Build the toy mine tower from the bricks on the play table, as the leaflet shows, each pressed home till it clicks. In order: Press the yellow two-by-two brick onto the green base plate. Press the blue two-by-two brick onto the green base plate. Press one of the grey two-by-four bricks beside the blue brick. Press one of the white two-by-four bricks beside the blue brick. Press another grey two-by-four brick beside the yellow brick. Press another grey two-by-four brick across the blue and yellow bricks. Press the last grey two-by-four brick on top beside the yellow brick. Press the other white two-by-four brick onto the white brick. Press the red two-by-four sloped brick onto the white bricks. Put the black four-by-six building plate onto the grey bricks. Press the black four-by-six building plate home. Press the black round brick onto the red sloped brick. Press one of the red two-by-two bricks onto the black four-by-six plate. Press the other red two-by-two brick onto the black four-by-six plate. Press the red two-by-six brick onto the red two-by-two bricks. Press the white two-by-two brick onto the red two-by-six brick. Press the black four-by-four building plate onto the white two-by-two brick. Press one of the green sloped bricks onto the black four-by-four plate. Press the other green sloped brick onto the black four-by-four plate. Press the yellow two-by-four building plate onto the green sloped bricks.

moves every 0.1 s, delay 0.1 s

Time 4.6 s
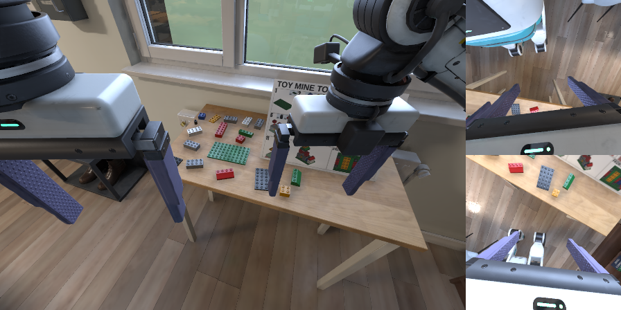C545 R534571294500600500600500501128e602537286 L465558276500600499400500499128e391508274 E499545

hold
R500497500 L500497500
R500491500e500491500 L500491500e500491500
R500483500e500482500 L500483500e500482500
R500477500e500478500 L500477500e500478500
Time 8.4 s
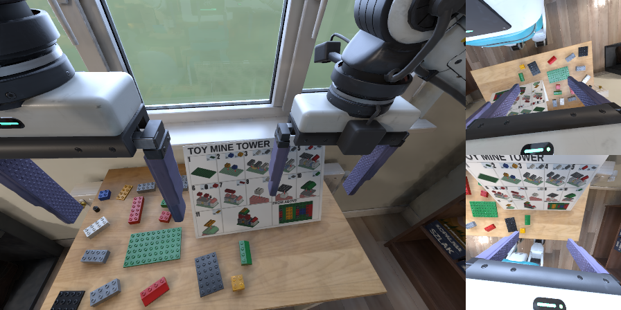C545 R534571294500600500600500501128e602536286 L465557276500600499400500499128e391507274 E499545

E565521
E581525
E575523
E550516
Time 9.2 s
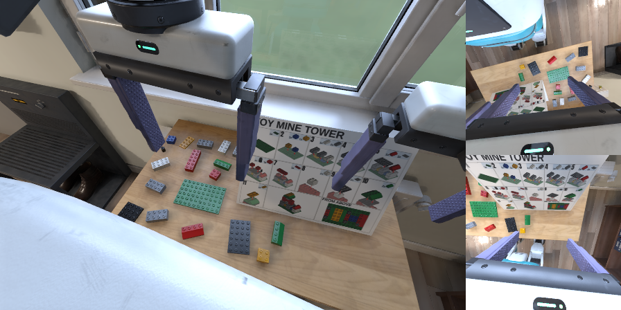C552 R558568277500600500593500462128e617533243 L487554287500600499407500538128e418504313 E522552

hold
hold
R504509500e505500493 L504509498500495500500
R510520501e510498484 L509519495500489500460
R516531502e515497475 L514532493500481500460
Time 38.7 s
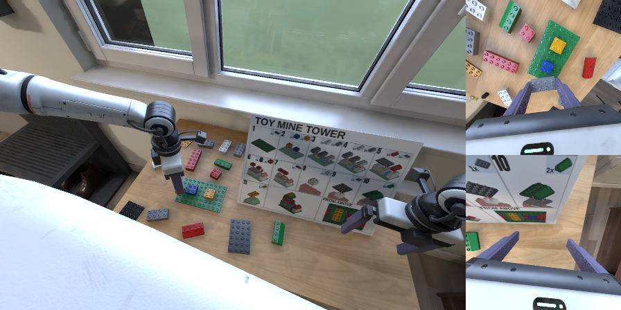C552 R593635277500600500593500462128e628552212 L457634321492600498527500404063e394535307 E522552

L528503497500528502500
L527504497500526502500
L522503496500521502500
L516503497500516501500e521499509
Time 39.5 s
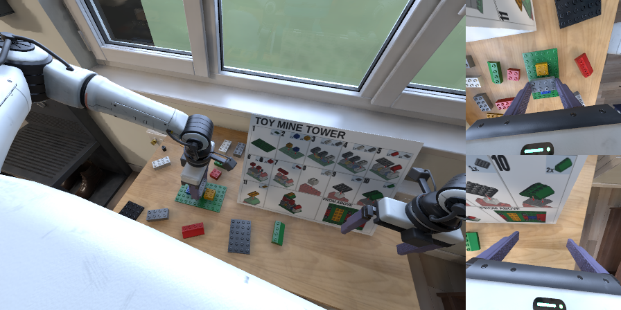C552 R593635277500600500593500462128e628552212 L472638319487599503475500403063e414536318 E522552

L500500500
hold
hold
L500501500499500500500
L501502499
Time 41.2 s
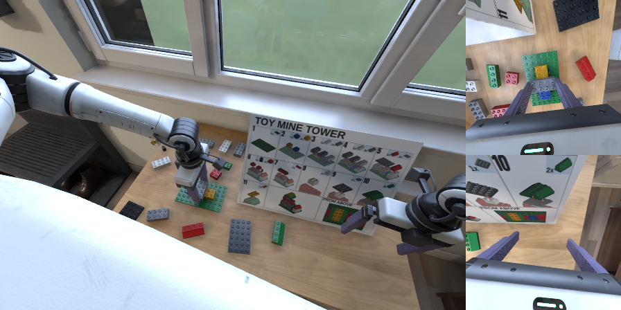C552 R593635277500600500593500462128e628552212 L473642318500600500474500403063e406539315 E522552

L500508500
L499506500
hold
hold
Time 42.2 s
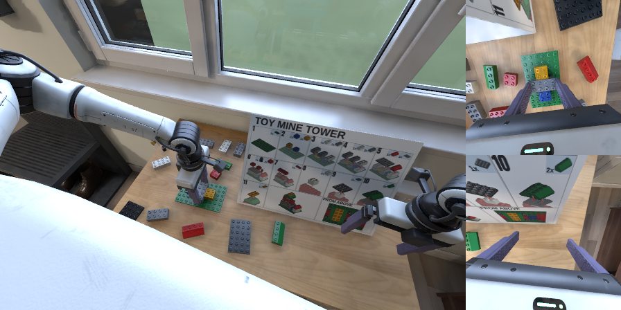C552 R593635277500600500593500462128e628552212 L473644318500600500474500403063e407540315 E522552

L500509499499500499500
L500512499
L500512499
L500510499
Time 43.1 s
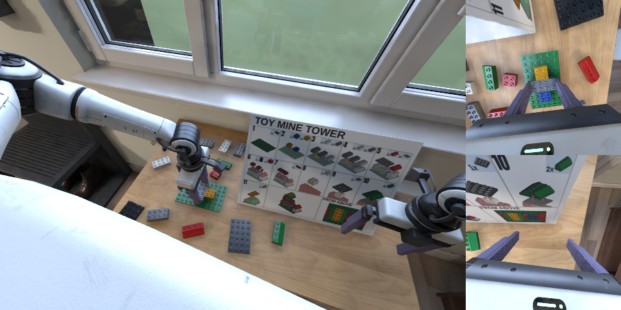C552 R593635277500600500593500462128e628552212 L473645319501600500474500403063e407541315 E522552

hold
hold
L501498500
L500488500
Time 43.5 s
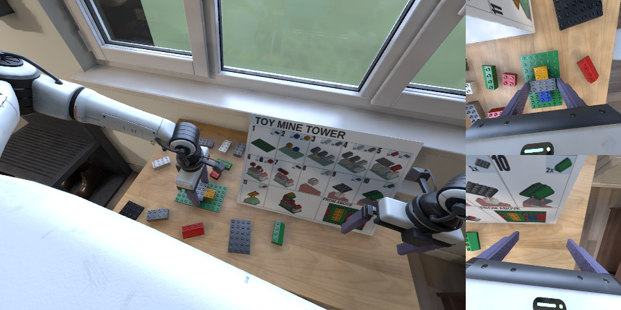C552 R593635277500600500593500462128e628551212 L473645318501600500474500403073e407541315 E522552

L499478501500501500500
L493480505500504500500
L485488510499508500514e486488493
L474492519499515500500
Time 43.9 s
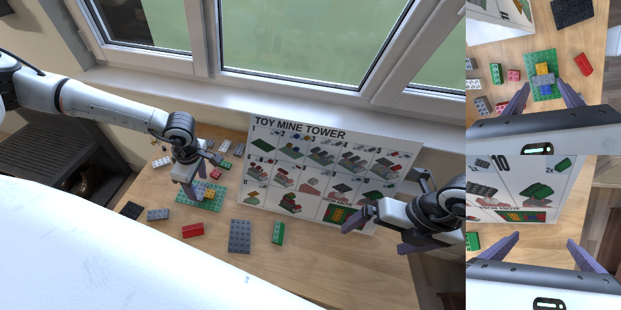C552 R593635277500600500593500462128e627551212 L470637320501600500470500405073e404537313 E522552

L464493527500521500500
L459496531500524500500
L457500533500525501500
L456504534500525501500
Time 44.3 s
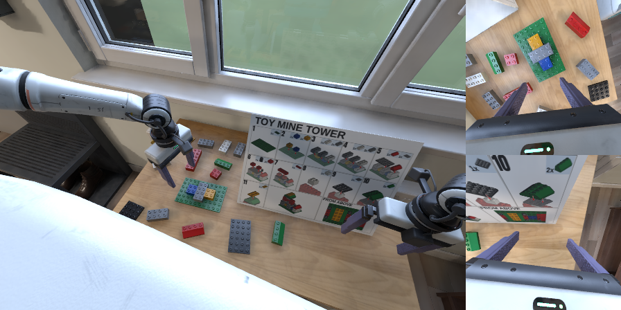C552 R593635277500600500593500462128e628552212 L455635332501600499441500419087e393534306 E522552

L457506535500525500500
L460507531501524500500
L466507526501521501500e496499497
L476507518501515501500
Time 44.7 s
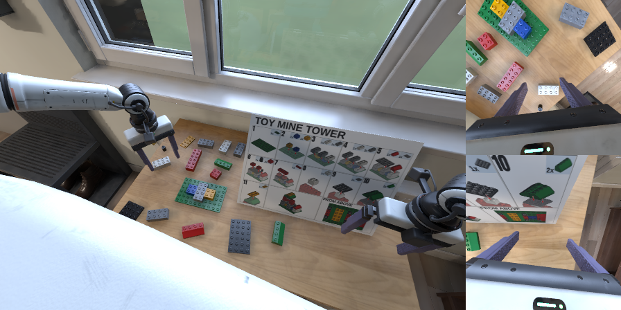C552 R593635277500600500593500462128e628551212 L436638346501600499416500446087e387535301 E522552

L486505512501509500500
L492503505500504500500
hold
hold
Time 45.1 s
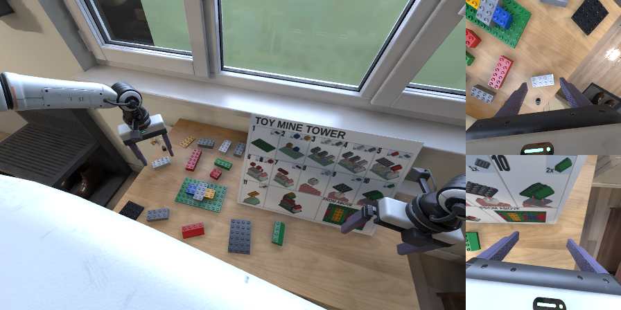C552 R593635277500600500593500462128e628551212 L430639351501600499410500456087e387535301 E522552

hold
hold
hold
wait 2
L502508499
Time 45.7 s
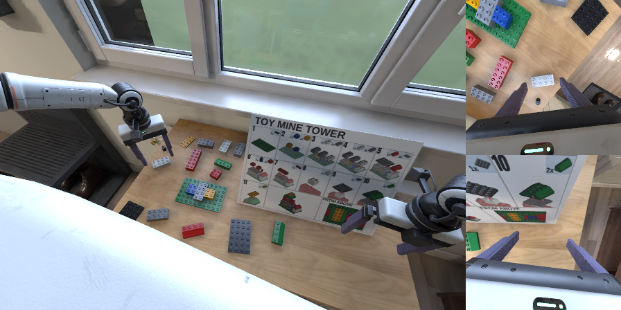C552 R593635277500600500593500462128e628551212 L431639350500600499410500456087e387535301 E522552

L504515499
L502517499
L500514499
L500508499
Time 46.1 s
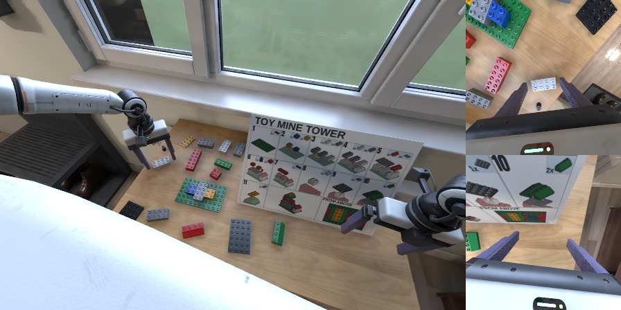C552 R593635277500600500593500462128e628551212 L431645350500600499410500456087e389537303 E522552

hold
L500500500
L500500500500500501464
hold
L500500500
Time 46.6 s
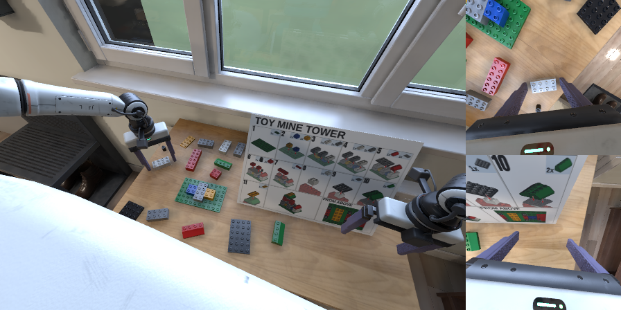C552 R593635277500600500593500462128e628552212 L431647350500600499410499456087e390538303 E522552

hold
hold
hold
hold
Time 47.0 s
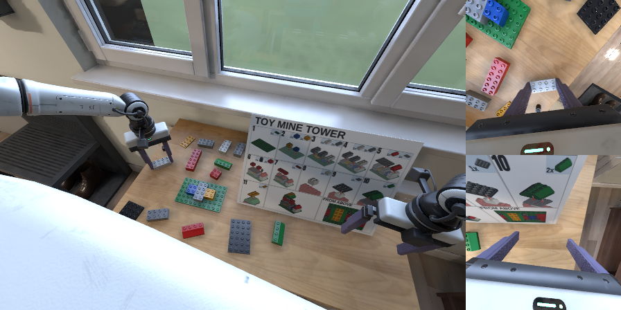C552 R593635277500600500593500462128e628551212 L431647350499600499410499456063e390537303 E522552

hold
L501490500
L503481498500498499500
L508477491500492500500
L514478483500485500500
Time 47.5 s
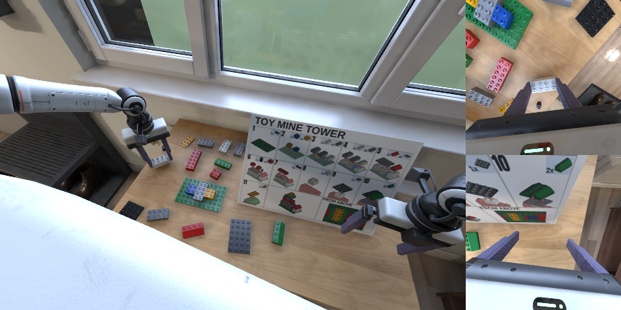C552 R593635277500600500593500462128e628552212 L432641349500600499412500453063e388536302 E522552

L520485477500479500500
L525492472500475500500e499496500
L528495470500473500500e503497504
L529497470499473499500e506499506
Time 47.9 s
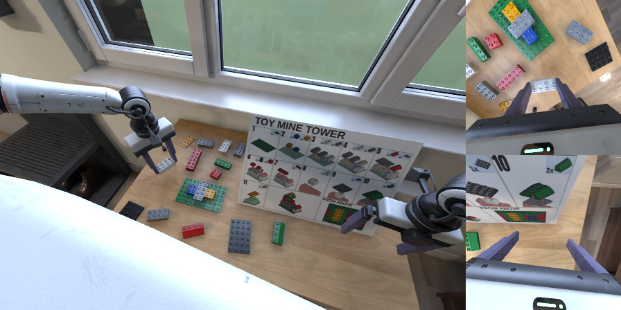C552 R593635277500600500593500462128e628552212 L442635338500600500432500427063e386534300 E522552

L528500471499474499500e507501507
L525503472500476500500e510501509
L519504477500481500500
L514504485499486499500
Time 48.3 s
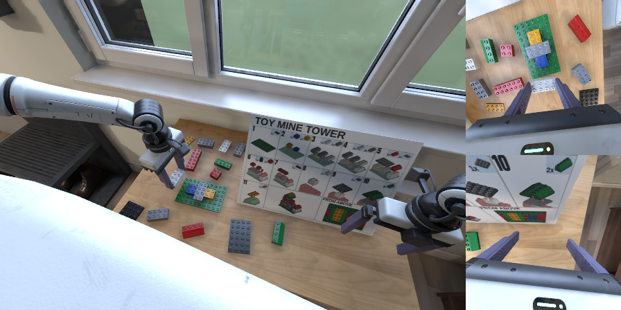C552 R593635277500600500593500462128e627552212 L454636326500600500464500407063e389534303 E522552

L508506492499492499500
L504506497
L501504499500499500500
hold
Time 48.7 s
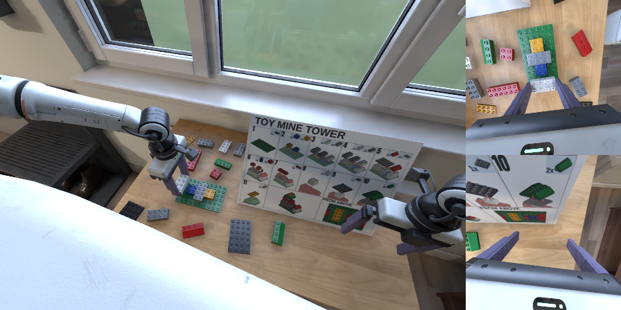C552 R593635277500600500593500462128e628552212 L457638322501600499474499404063e392535305 E522552

L500500500
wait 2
L500508500
L501515500
L501514501
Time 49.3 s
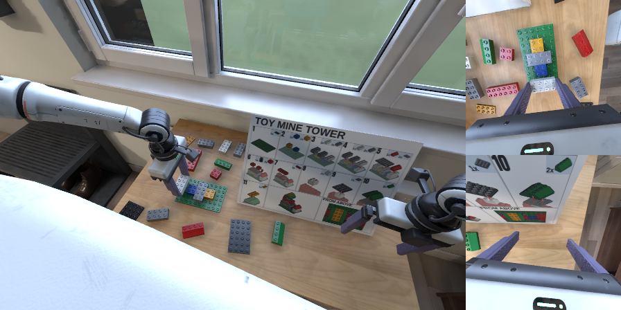C552 R593635277500600500593500462128e628552212 L457639322500600499474500403063e393536306 E522552

L501508500
hold
hold
hold
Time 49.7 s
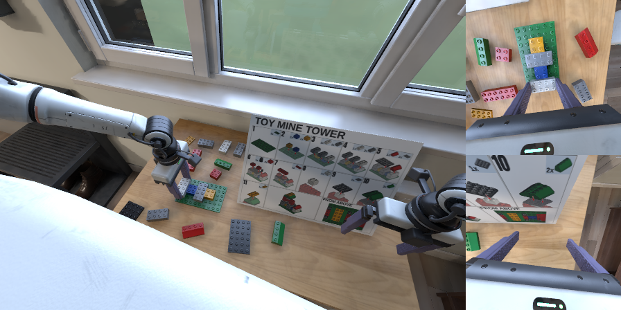C552 R593635277500600500593500462128e628552212 L457644322500600499474500403063e394538307 E522552

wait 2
L501501500
L502501500
L502502500
L501503500
L500505500
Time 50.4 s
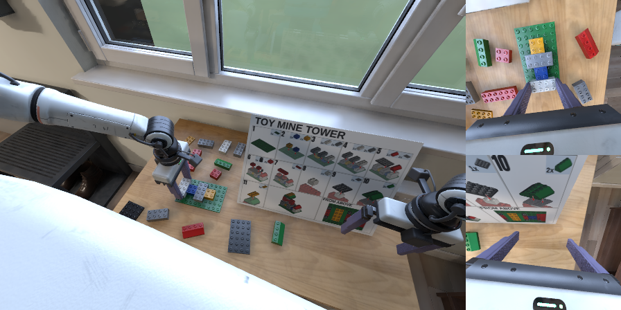C552 R593635277500600500593500462128e627552212 L458644322500600499474500403063e395538307 E522552

L499506500
L500510500
L500513500
hold
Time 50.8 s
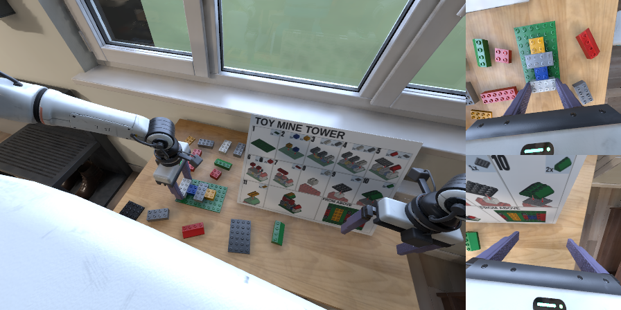C552 R593635278500600500593500462128e627552213 L458645323500600500474500403063e395539308 E522552

L500511500500500499500
hold
hold
L499506500
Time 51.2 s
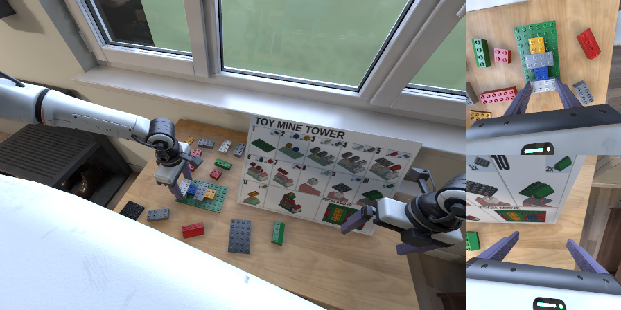C552 R593635278500600500593500462128e627552213 L458645323500600500474500403063e395539308 E522552

L499502500500500500514
L499501500500500500510
hold
hold
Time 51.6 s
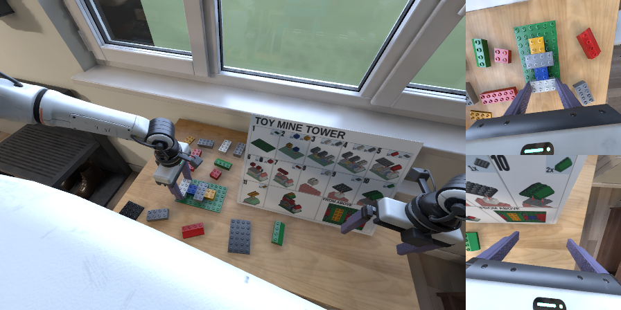C552 R593635277500600500593500462128e628552212 L458645322500600500474500403066e395539308 E522552

L500498500
L500489500
L501481502
L502483505500496500500
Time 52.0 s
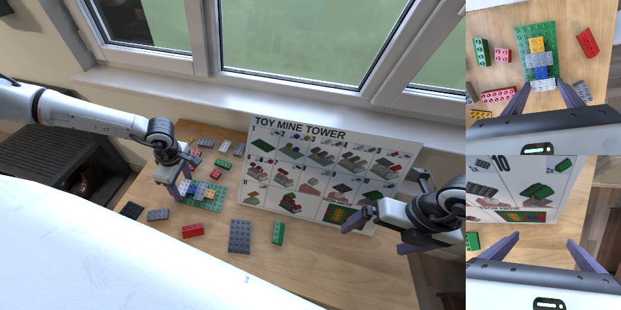C552 R593635277500600500593500462128e628552212 L457643322500600500474500403073e394538307 E522552

L503489509500492500514
L505492519500484500500e507494506
L508494528500477500500
L509495531500473500500
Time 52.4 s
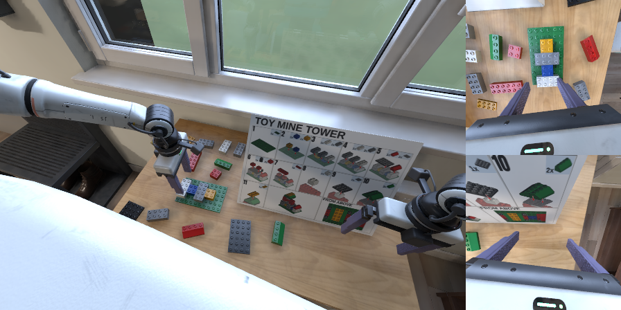C552 R593635277500600500593500462128e628552212 L459638327501600500488500401074e395536308 E522552

L508496531500472500500
L508498533500472500500
L509500534501471500500
L509503534501471500500
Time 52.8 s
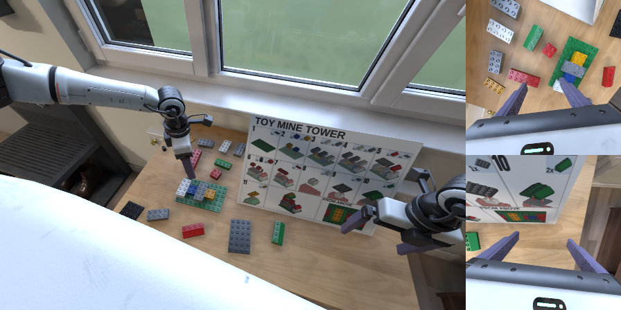C552 R593635277500600500593500462128e628552212 L463636342501600500530499405087e402536312 E522552

L508504534501472500500
L508503535501472500500
L508503535501472500500e524504510
L509503534501472500500e527503510
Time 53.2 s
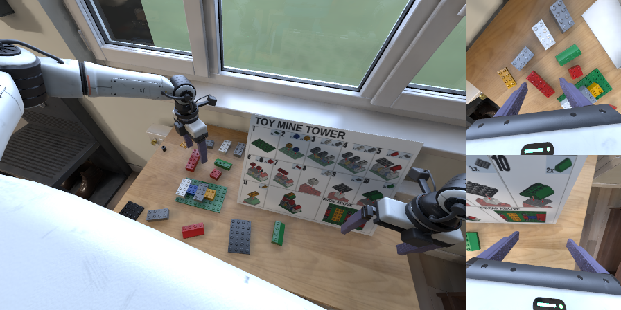C552 R593635277500600500593500462128e628552212 L466637357500600500569500427087e411538317 E522552

L508505533501472500500
L507505530501475500500
L507504525501478500500
L505503517501485500500
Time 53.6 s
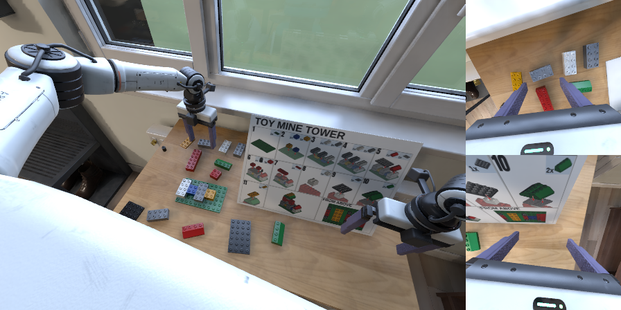C552 R593635277500600500593500462128e627552212 L470639371500600500593500462087e424542321 E522552

L503503510501491500500
L502502504
hold
L500500501500500500500
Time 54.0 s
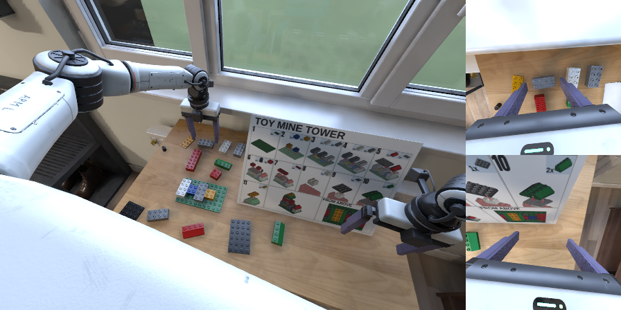C552 R593635277500600500593500462128e627552212 L472640376500600500598500478087e429544322 E522552

hold
hold
L500506498
L499513497501500500500
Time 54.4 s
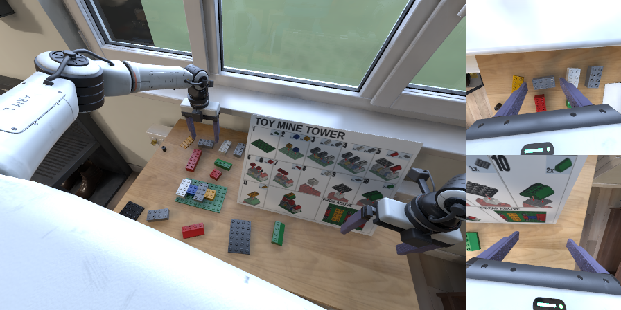C552 R593635277500600500593500462128e627552212 L472641377500600500598500478087e430544322 E522552

L500514497
L500511498
L500507500
hold
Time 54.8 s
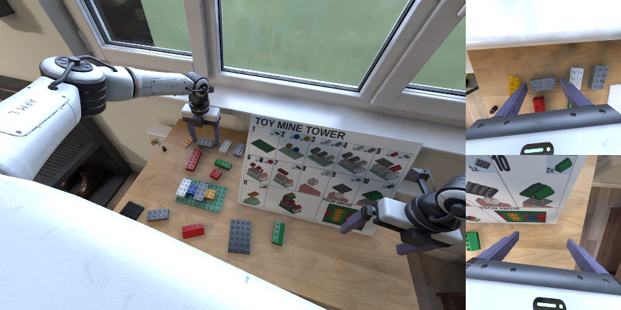C552 R593635277500600500593500462128e627552212 L472646375500600501598500478087e430547321 E522552

hold
L500500500500500500464
hold
hold
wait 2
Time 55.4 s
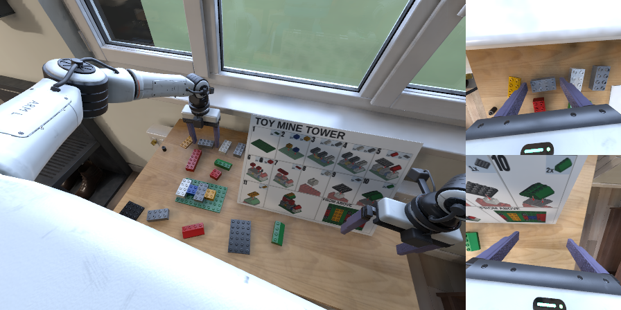C552 R593635277500600500593500462128e627552212 L472647376500600501598500478076e430547321 E522552

hold
hold
hold
L500489498500501500500
L499479494500503500500
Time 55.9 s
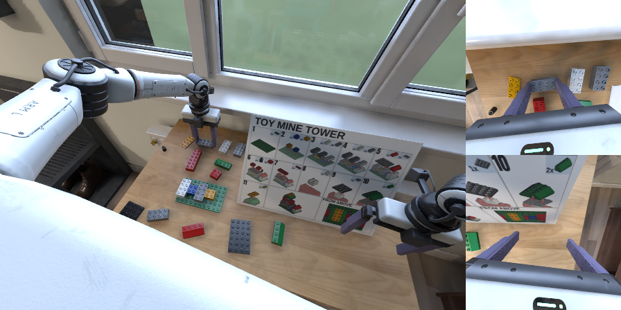C552 R593635277500600500593500462128e627552212 L472646375500600501598500478063e430547321 E522552

L497475486500510500500
L496478476499517500500
L495483466499523500500
L494489459499527500500
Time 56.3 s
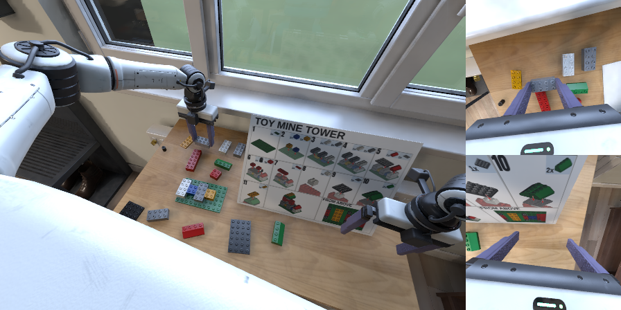C552 R593635277500600500593500462128e627552212 L471636367500600502591500460063e421540320 E522552

L496493457499528500500
L500495458499528500500
L505495460499529500500e487492495
L508496461499529500500
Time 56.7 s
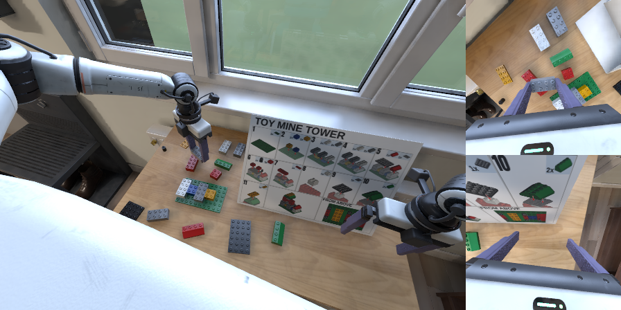C552 R593635277500600500593500462128e628552212 L470632349501600502566501425063e409536316 E522552

L511499461499529500500
L514503460499528500500
L518504461499528500500
L521504464499529500500
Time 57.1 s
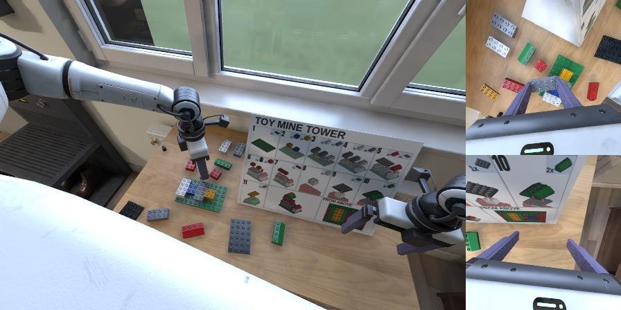C552 R593635277500600500593500462128e628551212 L475632331501600501526500404063e407534315 E522552

L524505467499528500500e520501509
L525506470499526500500e525501510
L521507476500521500500e521503508
L515507483500515500500e517503506
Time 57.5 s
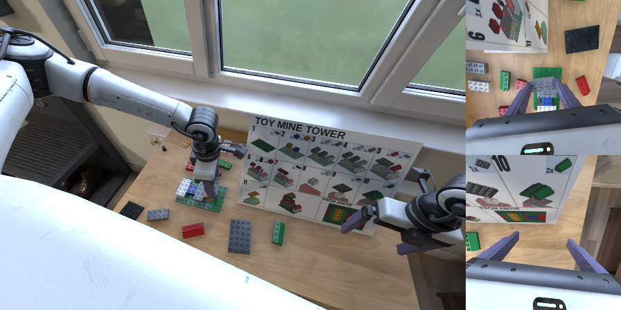C552 R593635277500600500593500462128e627551212 L485634317501600500485500401063e416535319 E522552

L508507490500508500500
L503507496500503500500
L501505499
L500502500
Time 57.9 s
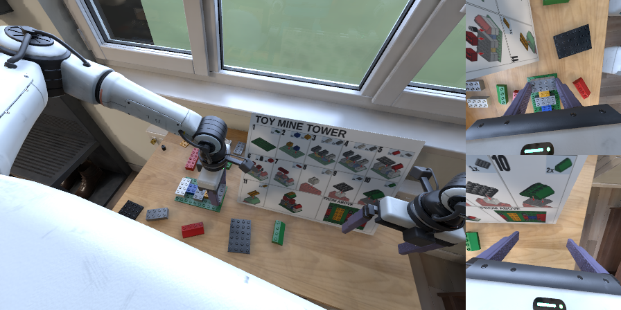C552 R593633277500600500593500462128e628551212 L489636313501600500474500404063e421535321 E522552

hold
hold
L500507502
L500514503
L500512502
